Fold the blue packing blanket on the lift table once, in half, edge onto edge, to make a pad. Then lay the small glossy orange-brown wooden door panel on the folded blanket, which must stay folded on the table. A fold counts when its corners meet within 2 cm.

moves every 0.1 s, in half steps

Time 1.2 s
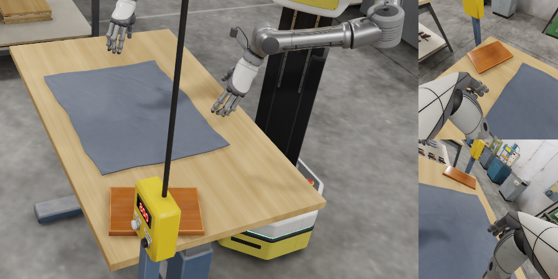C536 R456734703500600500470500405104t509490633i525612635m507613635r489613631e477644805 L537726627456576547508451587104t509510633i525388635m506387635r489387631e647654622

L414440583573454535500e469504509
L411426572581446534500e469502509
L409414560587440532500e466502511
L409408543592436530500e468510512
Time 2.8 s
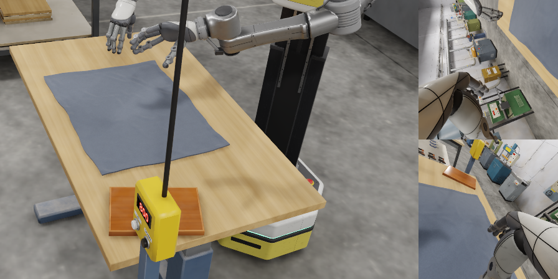C536 R456734703500600500470500405104t509490633i525612635m507613635r489613631e477643805 L486694604446550432580506441104t509510633i525388635m506387635r489387631e619654634

L522568468588430497500
L525568482581432495500
L530568493575434495500e470502522
L529564504568438494500e472498523
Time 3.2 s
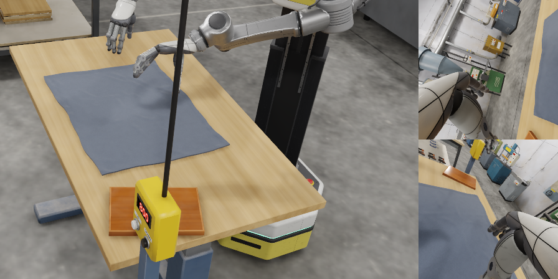C536 R456734703500600500470500405104t509490633i525612635m507613635r489613631e477643805 L492710601477586454597523494104t509510633i525388635m506387635r489387631e614655637

L529558510559444493500e472498521
L529554519553452493500e477500519
L527544520546456491500e477500519
L523536521538462492500e477500519
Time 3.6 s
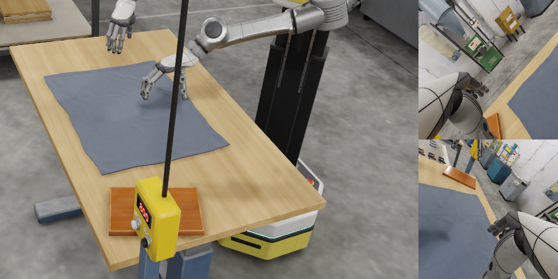C536 R456734703500600500470500405104t509490633i525612635m507613635r489613631e477643805 L498722605493598484593513535104t509510633i525388635m506387635r489387631e611655640

L521528522530470493500e482500515
L517518517521478494500e486502514
L514514514516486496500e487502511
L510506509510492498500
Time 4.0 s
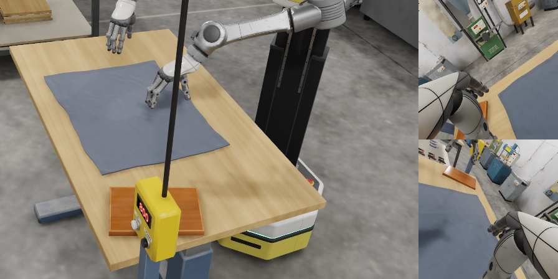C536 R456734703500600500470500405104t509490633i525612635m507613635r489613631e477643805 L500726609497600498587503549104t509510633i525388635m506387635r489387631e609655641

hold
hold
hold
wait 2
L506494504
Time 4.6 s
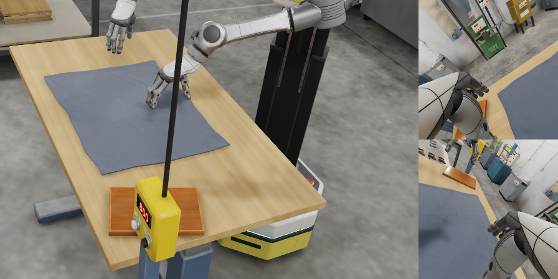C536 R456734703500600500470500405104t509490633i525612635m507613635r489613631e476643805 L500726609497600499587503550104t509510633i525388635m506387635r489387631e609654641

hold
L508496504
hold
L505498502
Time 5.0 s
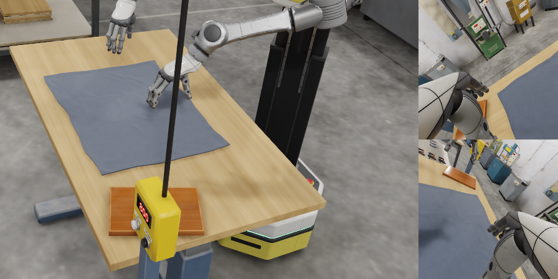C536 R456734703500600500470500405104t509490633i525612635m507613635r489613631e476643805 L501726609497600499587503550104t509510633i525388635m506387635r489387631e610654641

Rm500499500r500499500 Lt500499500i500501500m500501500r500501500
R498496507500504500500t501504501i500496501m500496500r500496500 Lt501496501i500504501m500504500r500504500
R490494514500510500500t501507501i500493501m500493500r500493500 Lt501493500i500507500m500508500r500507500
R483490523498520501500t502509500i500490500m500490500r500491500 Lt501491500i500509500m500510500r500510500
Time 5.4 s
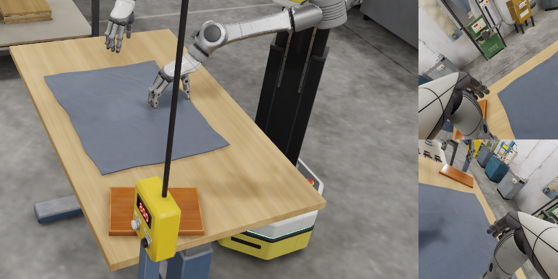C536 R454733704500600500465500406094t510496634i525606636m507607635r489607631e477644806 L501726609497600499587503550093t510504634i525395636m506394635r489393631e610654641

R476486533499528503500t502510500i500490499m500490500r500490500 Lt502490500i500509500m500510500r500510500
R470484539499532503500t502510500i500491499m500489500r500489500 Lt502490500i500509500m500510500r500510500
R466484540499534503500t502510500i500491500m500490500r500489500 Lt502490500i500510500m500510500r500510500
R465486543499536503500t502510500i500490500m500489500r500490500 L503498503497498499500t502490500i500511500m500511500r500511500
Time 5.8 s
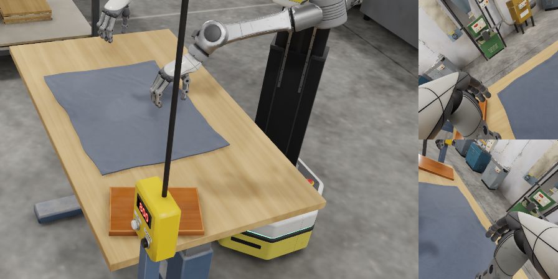C536 R447731712499600499444499417068t512509634i525593635m506593635r489593631e482650814 L501726609497600499587503550067t512491634i525407636m506407635r489407631e610654641

R465486543501536502500t502510500i500490500m500490500r500490500 Lt502490500i500511500m500511500r500511500
R464484541500536500500t499500500i500499500m500498500r500495500 L503498503500500500500t500499500i500501500m500501500r500506500
R464484541498536501500t501513499i500493500m500496500r500495500 Lt501486499i500507499m500503499r500505500
R464490541499536503500t500501500i500498500m500498500r500498500 L504504500t500500501i500503500m500502500r500501500
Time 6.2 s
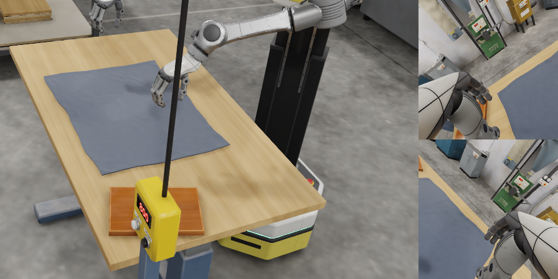C536 R439728721499600498424498435049t513519634i525584635m506586635r489585631e487655820 L501726609498600499587503550048t514480634i525416635m506414635r489416631e609654641

R466498540501536504500t500502500i500495500m500495500r500497500 L504512500t500498500i500504500m500505500r500503500
R474524533501530502500t500505500i500496500m500498500 L503534503t500495499i500503500m500501500
R482554522501520502500t502522496i499488498m500495499e504548492 L503558503t502478495i499511498m500504499
R491560510t500499500i501500500m500499500e500544489 L503564503t500501500i501500500m500502500
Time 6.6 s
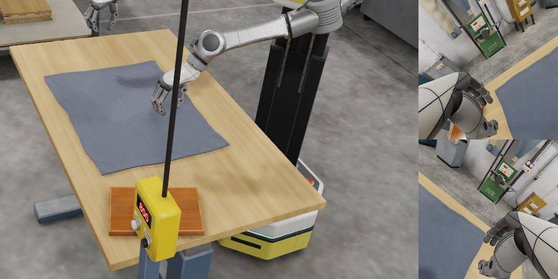C536 R434736726498600499414497450031t516531632i524575634m506581635r489583631e490663821 L501735609498600499587502550031t516468632i524424634m506418635r489418631e608659643

R500548504t499493501i500504501e500536489 L503550501i500496501
R503526503500500500500 L505528502t498511502
R505508502
L505498502
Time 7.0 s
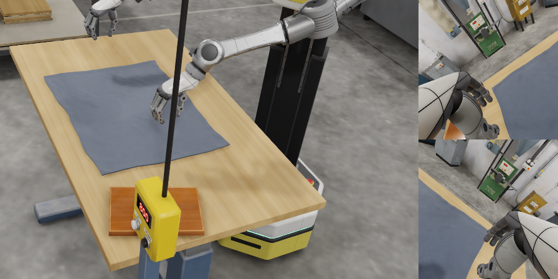C536 R433741727498600499413498450045t514520634i524582636m506582635r489583631e490668820 L501741609498600499587503550045t514480634i524418636m506419635r489418631e607665646

hold
hold
hold
hold
L505496502
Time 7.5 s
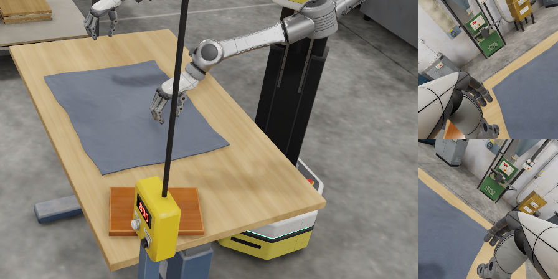C536 R433741727498600499414498450045t514520634i524582636m506582635r489583631e490668820 L501741609498600499587503550045t514480634i524418636m506419635r489418631e606665646

R505494502
hold
hold
hold
R503500501
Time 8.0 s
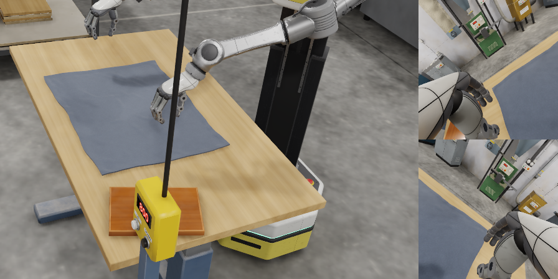C536 R434740727498600499414498450045t514520634i524582636m506582635r489583631e490668820 L501741609498600499587503550045t514480634i524418636m506419635r489418631e606665646

R503506501e499512496 L505506502e494510507
R503520501e499526496 L505520502e494524507
R503534501e497538497 L503536503e492540507
R503546501e499548496 L503546503e491550510
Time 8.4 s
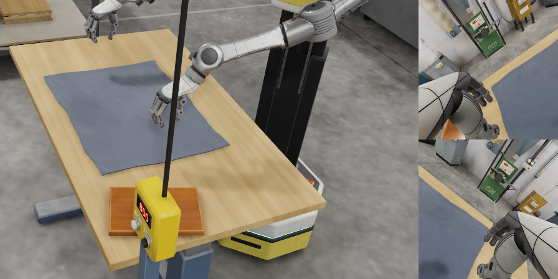C536 R434745727498600499414498450045t514520634i524582636m506582635r489583631e490672820 L501745609498600499587503550045t514480634i524418636m506419635r489418631e606669646

R503550501e499552496 L503550503e492552512
R503546501e499548496 L505544502e493550509
R503540501e497542497 L505540502e494546507
R503540501e497544497 L505540502e494546507
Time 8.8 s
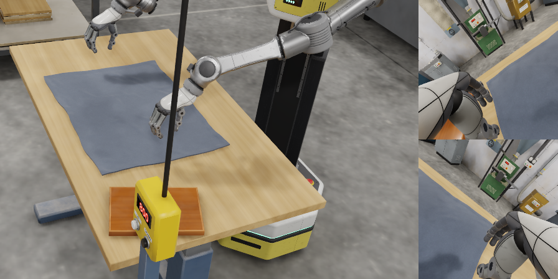C536 R434755727498600499414498450045t514520634i524582636m506582635r489583631e491682820 L501756609498600499587503550045t514480634i524418636m506419635r489418631e606679647

R503540501e497544497 L503540503e494546507
R503542501e497546497 L503542503e494548507
R503544501e499548496 L503544503e494550507
R503544501e499548496 L505544502e494550507
